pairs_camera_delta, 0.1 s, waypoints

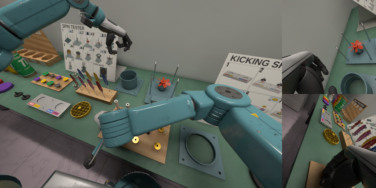R -136 148 397, 0 65 76, -69 -55 47, 9, tips 15 34 124, 21 57 125, 3 59 125. L -97 -194 448, 0 65 76, -86 39 -33, 19, tips 17 -23 106, 17 -71 107, 6 -44 74. Base. Head 12 49. Camera 424, 0 -65 -76

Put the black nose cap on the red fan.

R: position x=+0 y=-4 z=-5 rotation rx=+0.0 ry=+0.0 rz=-0.7 grip=-9 thumb thumb_x=+0 thumb_y=+10 thumb_z=-3 index index_x=+0 index_y=-6 index_z=-2 middle middle_x=+0 middle_y=-5 middle_z=-2 | L: position x=-1 y=+0 z=+0 grip=-1 thumb thumb_x=+0 thumb_y=-1 thumb_z=+0 index index_x=+0 index_y=+0 index_z=+0 middle middle_x=+0 middle_y=+0 middle_z=+0 | base forward=+0 left=+0 turn_left=+0.0
